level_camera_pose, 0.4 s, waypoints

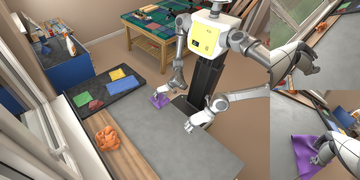R 149 1044 896, 0 100 0, -99 0 14, 40, tips 15 26 133, 25 82 135, 6 83 135, -11 79 131. L 287 860 499, 0 100 0, 96 0 29, 30, tips 15 -28 135, 24 -74 136, 6 -74 135, -11 -74 132. Base. Camera 1061, -5 72 70, 100 7 0
R537761474500600500401500514040t500500500i500500500m500500500r500500500 L572715375500600500596500529030t500500500i500500500m500500500r500500500 B500500500

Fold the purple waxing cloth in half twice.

R538761475500600500401500514042t499496501i500498500m500497500r500496500 L572715375500600500596500529031t500500499r500501500 B499500500
